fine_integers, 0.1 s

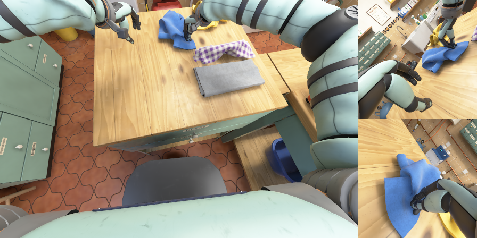R 709 -111 841, 2 1 -100, 90 44 2, 0, tips 13 47 102, 18 47 104, 4 38 104. L 621 96 935, 24 -10 -97, -89 37 -26, 40, tips 12 -13 104, 17 -65 105, 3 -65 105. Base. Head -6 54. Camera 198 -7 1219, 34 -6 -94, -10 -100 3
70859,-11068,84072,16533,26565,216,0,1275,4666,10234,1776,4693,10401,383,3813,10437,62069,9601,93500,-16495,24836,-3316,3994,1238,-1281,10406,1747,-6528,10515,336,-6541,10503,0,0,0,-998,9487

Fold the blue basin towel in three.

70269,-11029,84292,16571,26669,53,0,1323,4266,10184,1726,4342,10350,378,4164,10389,62118,9587,93462,-16501,24838,-3308,4016,1249,-1261,10407,1743,-6535,10512,340,-6549,10499,0,9,-4,-998,9484
